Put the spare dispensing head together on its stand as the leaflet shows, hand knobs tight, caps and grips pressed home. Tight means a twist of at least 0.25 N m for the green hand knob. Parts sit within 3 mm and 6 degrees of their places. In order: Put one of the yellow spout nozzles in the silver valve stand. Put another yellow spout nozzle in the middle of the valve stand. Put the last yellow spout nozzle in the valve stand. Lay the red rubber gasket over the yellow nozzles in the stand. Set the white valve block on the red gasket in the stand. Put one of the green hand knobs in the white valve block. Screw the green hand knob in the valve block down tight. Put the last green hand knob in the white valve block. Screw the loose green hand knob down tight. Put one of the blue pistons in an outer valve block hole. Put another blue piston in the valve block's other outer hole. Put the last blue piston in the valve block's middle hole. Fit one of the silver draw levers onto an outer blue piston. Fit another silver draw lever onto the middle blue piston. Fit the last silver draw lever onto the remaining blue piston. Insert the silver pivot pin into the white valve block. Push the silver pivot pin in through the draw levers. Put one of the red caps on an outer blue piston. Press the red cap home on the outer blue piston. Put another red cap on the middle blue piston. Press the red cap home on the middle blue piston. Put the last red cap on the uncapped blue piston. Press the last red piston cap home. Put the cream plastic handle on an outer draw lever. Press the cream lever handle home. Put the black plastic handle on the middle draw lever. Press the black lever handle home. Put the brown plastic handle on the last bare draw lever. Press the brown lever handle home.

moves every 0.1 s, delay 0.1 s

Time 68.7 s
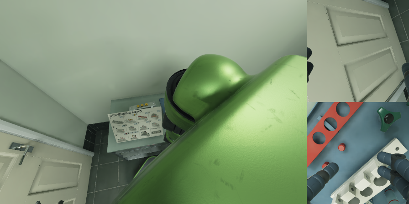C555 R585710363500600501415499553056t500463645i512536646m488536646e533656294 L359702207435571528565571472126t500575645i512426647m488426647e470657193 E448555

R523512474499523499500
R522511477500523500500
R521512477500523500500
R521512478500523500500
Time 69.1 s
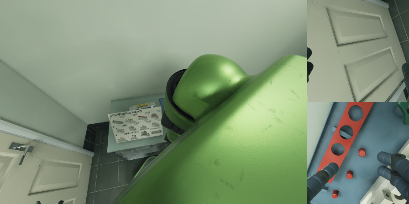C555 R593714354500600500432500573056t500463645i512536646m488536646e535656294 L359702207435571528565571472126t500575645i512426647m488426647e470657193 E448555

R518513481500523499500
R514514485501522497500
R508515490501522496500
R504515494502522495500
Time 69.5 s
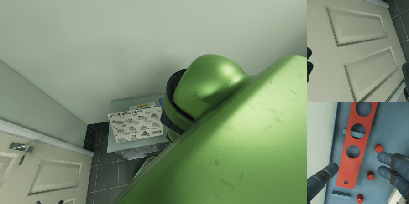C555 R598719349502600501453500588056t500463645i512536646m488536646e538656295 L359702207435571528565571472126t500575645i512426647m488426647e470657193 E448555

R501513497502520496500
R500510498502516496500
R500507498501511497500
R500505498501507498500
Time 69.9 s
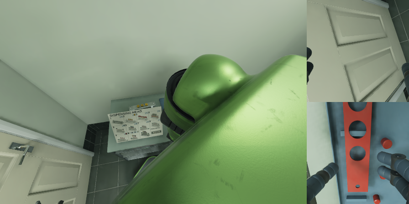C555 R599723348507600502473500596056t500463645i512536646m488536646e538655296 L359702207435571527565571472126t500575645i512426647m488426647e470657193 E448555

hold
R500501499500502500500
R501500499500501500500
hold
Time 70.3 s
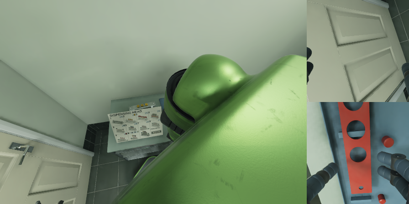C555 R599724347508600502478500597056t500463645i512536646m488536646e538655296 L359702207435571527565571472126t500575645i512426647m488426647e470657193 E448555

hold
R500499499
hold
R499500500
R500502500
R500505500
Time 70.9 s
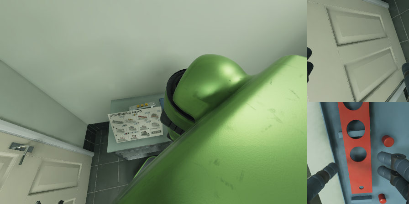C555 R599724348508600502478500598056t500463645i512536646m488536646e539655296 L359702207435571527565571472126t500575645i512426647m488426647e470657193 E448555

R501508500
R500511500
R500513500
R501513500
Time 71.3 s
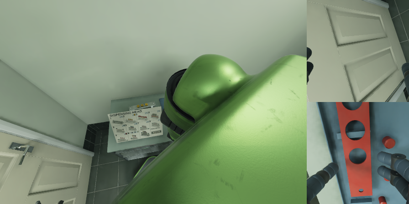C555 R599727348508600502478500597056t500463645i512536646m488536646e539655297 L359702207435571527565571472126t500575645i512426647m488426647e470657193 E448555

R501512500
R502510500
R501508500
R501506499
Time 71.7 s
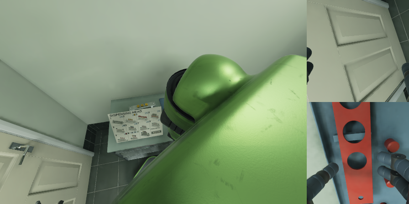C555 R599731348508600502478500597056t500463645i512536646m488536646e540655298 L359702207435571528565571472126t500575645i512426647m488426647e470657193 E448555

hold
hold
R500500499
hold
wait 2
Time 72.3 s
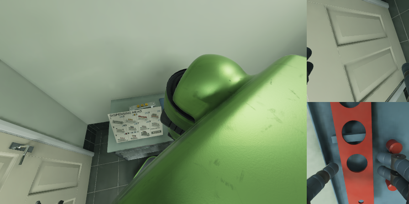C555 R599732348508600502478500597056t500463645i512536646m488536646e540655298 L359702207435571527565571472126t500575645i512426647m488426647e470657193 E448555

R500501499
R500502499t500504500i500496500m500496500
Rt500505500i500495500m500495500
hold
Rt500505500i500495500m500495500
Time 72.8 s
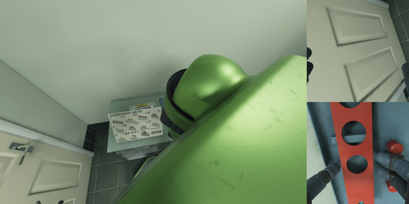C555 R599733348508600502478500597048t500467645i512532646m488532646e540655298 L359702207435571527565571472126t500575645i512426647m488426647e470657193 E448555

Rt500505500i500495500m500495500
Ri500495500
Rt500501500i500499500m500500501
Rt500508498i500494499m500494499
Rt500517495i500488497m500488497
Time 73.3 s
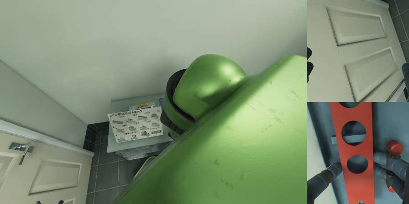C555 R599733348508600502478500597044t500469646i512530647m488530647e540655298 L359702207435571527565571472126t500575645i512426647m488426647e470657193 E448555

Rt500522493i500483495m500483495
hold
Ri500482495m500482495
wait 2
R500497499 L500497499
R500491499e499493499 L500491499e500493500
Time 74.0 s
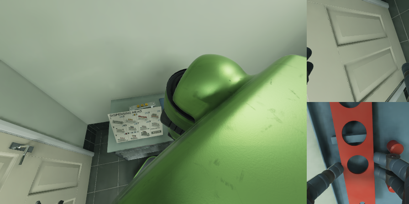C555 R599733348508600502478500597040t500471645i512529646m488529646e540655298 L359702207435571527565571472126t500575645i512426647m488426647e470657193 E448555

R500483499e499485499 L500483499e500484500
R501477499e499478499 L500478499e500478500
R501479499e500479499 L500480499e500479500
L500487499
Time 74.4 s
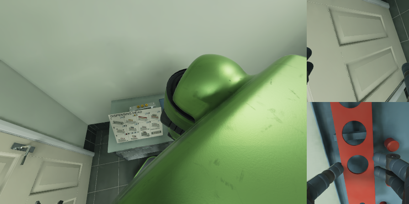C555 R595730353508600502477500597040t500471645i512529646m488529646e536651303 L355699212435571527565571473126t500575645i512426647m488426647e466653198 E448555

R500494499
hold
hold
hold
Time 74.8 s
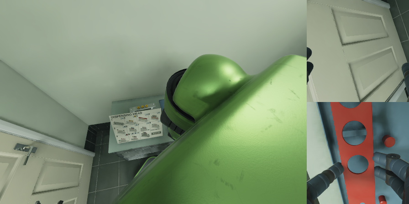C555 R599732355508600502477500597040t500471645i512529646m488529646e540655305 L359702213435571527565571473126t500575645i512426647m488426647e470657199 E448555

R500498499
R500494499e499495499 L501496499e501494500
R500489499e499489499 L501490499e501489500
R500486499e500485500 L501486499e501485500
R500489499 L500489499
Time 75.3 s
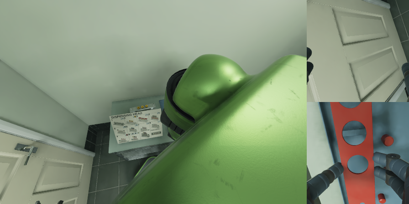C555 R599731355508600502477500597040t500471645i512529646m488529646e540653305 L360700213435571527565571473126t500575645i512426647m488426647e470655199 E448555

hold
hold
hold
hold
R501496499502500501500
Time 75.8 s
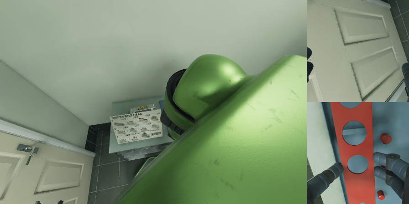C555 R598731351508600502477500597040t500471645i512529646m488529646e539653301 L359700209435571527565571473126t500575645i512426647m488426647e469655195 E448555

R501492500503500502500
R502483499506499504500
R503476500508499507500
R503466504511498510500
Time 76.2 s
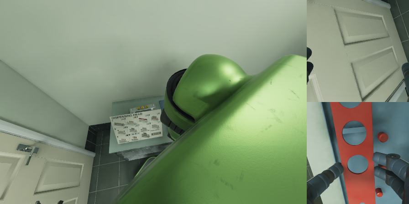C555 R598727351504600507476494597040t500471645i512529646m488529646e538654299 L359700209435571527565571473126t500575645i512426647m488426647e469655195 E448555

R502460510513498512500
R495464522513498510500
R487473533512498508500
R481486541509499505500
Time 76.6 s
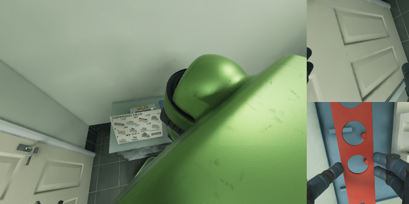C555 R597715358493597521476478595040t500471645i512529646m488529646e539653299 L359700209434571527565571473126t500575645i512426647m488426647e469655195 E448555

R478495545507500504500
R478500547506500502500
R479499548506500502500
R478499547506500502500
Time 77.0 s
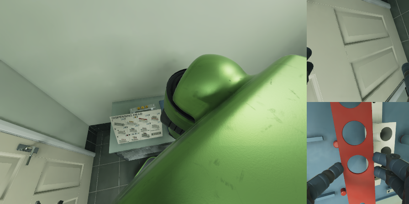C555 R590714373490595528477470593040t500471645i512529646m488529646e540652304 L359700209435571527565571473126t500575645i512426647m488426647e469655195 E448555

R477498547506500502500
R476499546506500502500
R477498546506500501500
R476499545506500501500
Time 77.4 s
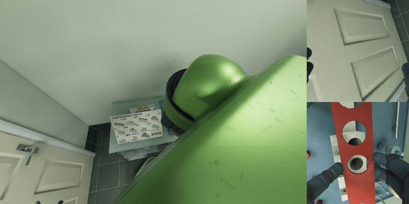C555 R582714389488593534477464591040t500471645i512529646m488529646e541650311 L359700209435571527565571473126t500575645i512426647m488426647e469655195 E448555

R474499544505500501500
R469499541505500501500
R464499537504500502500
R459499533
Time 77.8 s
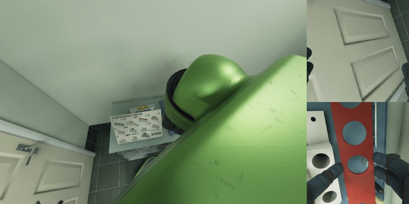C555 R572714403487591539478459589040t500471645i512529646m488529646e541647318 L359700209435571527565571473126t500575645i512426647m488426647e469655195 E448555

R456500528502500501500
R453501520
R450502511
R447501502499500500500
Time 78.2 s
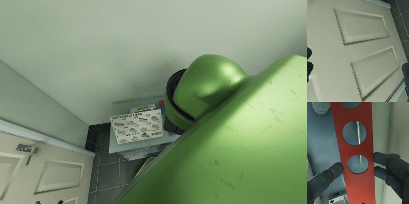C555 R557715411487591540478458588040t500471645i512529646m488529646e537646322 L359700209435571527565571473126t500575645i512426647m488426647e469655195 E448555

R446501496498500500500
R446500491497500500500
R447501489497499500500
R447502488497499500500
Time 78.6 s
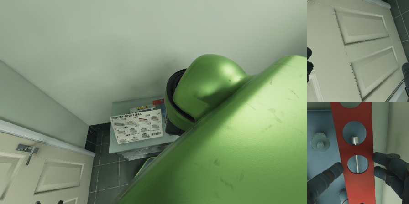C555 R540715409488592537478461589040t500471645i512529646m488529646e531648319 L359700209435571527565571473126t500575645i512426647m488426647e469655195 E448555

R447503489497499499500
R447503489497500499500
R447503489497500499500
R447502489497500500500
